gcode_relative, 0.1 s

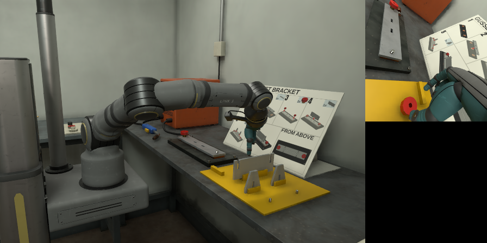R 491 -187 70, -1 0 -100, 71 71 0, 28, tips 12 11 104, 13 68 105, 5 37 62. Base. Camera -94 -807 336, 47 86 -21, 88 -47 1

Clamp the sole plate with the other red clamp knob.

G4 P0
